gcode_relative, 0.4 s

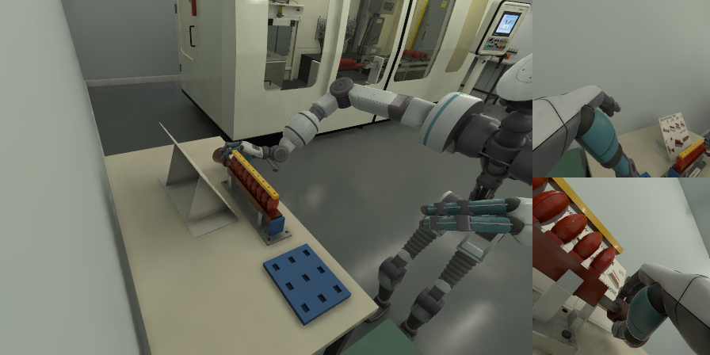R 695 -781 74, 77 -37 -51, 50 -13 85, 42, tips 19 28 153, 33 87 155, 9 94 154. L 711 102 455, 7 -76 -65, -89 25 -38, 119, tips 21 14 152, 30 -130 154, 6 -130 154. Base. Camera 1212 188 769, -50 -64 -58, -82 56 9

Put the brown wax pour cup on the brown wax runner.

T1 G91 G1 X1.4 Y27.7 Z-0.5 A1.1 B0.1 C2.1 S26.4
M100 (base) 0.0 0.1 0.0
